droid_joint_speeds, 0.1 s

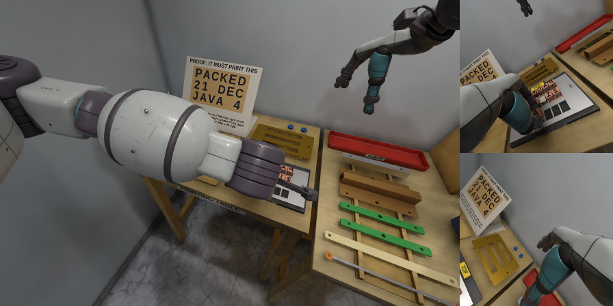R joints 87 64 -28 119 -115 95 -142, 685 -369 254, 0 0 -100, 100 0 0, 119, tips 21 -14 152, 30 130 154, 6 130 154. L joints 124 23 -102 132 39 -83 95, 548 -120 54, 9 -2 -100, -93 36 -9, 4, tips 21 -41 153, 24 -76 154, 9 -55 79. Torso joints 340. Base. Head -3 46. Camera 243 -4 491, 70 -3 -72, -5 -100 0

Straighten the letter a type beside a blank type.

[0.00, 0.00, 0.00, 0.00, 0.00, 0.00, 0.00, 0.00, 0.000, 0.000, 0.000, 0.000, 0.000, 0.000, 0.000, 0.000, 0.000, 0.00, 0.00, 0.00, 0.00, 0.00, 0.00, 0.00, 1.00, 0.000, 0.000, 0.000, 0.000, 0.000, 0.000, 0.000, 0.000, 0.000, 0.000, 0.000, 0.000, 0.00, 0.00, 0.00]
